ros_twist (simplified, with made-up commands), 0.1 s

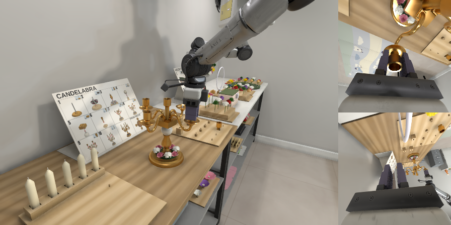R 222 -255 300, 28 49 -82, -86 50 0, 15. L 260 402 222, 2 -1 -100, -27 -96 1, 29. Base. Camera 333 1071 473, 1 -94 -34, -100 -2 2

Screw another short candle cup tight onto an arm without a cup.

right_twist: {linear: {x: 0.000, y: 0.000, z: 0.000}, angular: {x: 0.00, y: 0.00, z: 0.00}}
right_gripper: {position: 0.015}
left_twist: {linear: {x: 0.000, y: 0.000, z: 0.000}, angular: {x: 0.01, y: 0.04, z: -0.13}}
left_gripper: {position: 0.024}
cmd_vel: {linear: {x: 0.000, y: 0.000}, angular: {z: 0.00}}
